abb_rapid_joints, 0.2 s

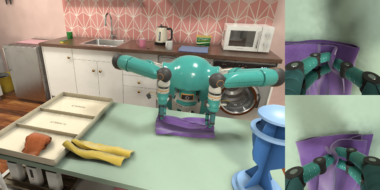R joints 141 62 -90 104 -68 86 63, 497 -103 858, -3 0 -100, -99 -12 3, 0, tips 0 -6 141, 12 12 145, -12 11 145. L joints 136 68 -85 109 -71 88 76, 488 138 851, -2 0 -100, 99 12 -2, 0, tips 0 9 143, 12 -9 145, -12 -9 145. Torso joints 279. Base. Camera 1436 46 1408, -88 -24 -41, -27 96 1
T_ROB_R: MoveAbsJ [141.0,62.0,-90.0,103.7,-68.1,86.5,62.8], vmax, fine, tool0;
T_ROB_R: g_MoveTo 0.2;
T_ROB_R: Set_thumb [0.0,-5.7,141.1];
T_ROB_R: Set_index [11.5,12.3,145.4];
T_ROB_R: Set_middle [-11.5,11.0,145.2];
T_ROB_L: MoveAbsJ [136.0,68.4,-85.3,108.6,-70.7,88.4,75.5], vmax, fine, tool0;
T_ROB_L: g_MoveTo 0.5;
T_ROB_L: Set_thumb [0.0,8.8,143.0];
T_ROB_L: Set_index [11.5,-8.9,144.9];
T_ROB_L: Set_middle [-11.5,-8.7,145.1];
Set_torso [278.7];
Set_base [0.0,0.0,0.0];

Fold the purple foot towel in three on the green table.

T_ROB_R: MoveAbsJ [142.5,63.1,-88.9,104.7,-66.5,88.2,63.6], vmax, fine, tool0;
T_ROB_R: g_MoveTo 0.1;
T_ROB_R: Set_thumb [0.0,9.1,133.5];
T_ROB_R: Set_index [11.5,-4.8,137.6];
T_ROB_R: Set_middle [-11.5,-5.6,137.2];
T_ROB_L: MoveAbsJ [137.8,69.1,-84.1,109.5,-68.8,90.2,76.6], vmax, fine, tool0;
T_ROB_L: g_MoveTo 0.0;
T_ROB_L: Set_thumb [0.0,-11.0,132.0];
T_ROB_L: Set_index [11.5,6.2,137.6];
T_ROB_L: Set_middle [-11.5,8.2,137.2];
Set_base [-0.1,-0.1,0.0];
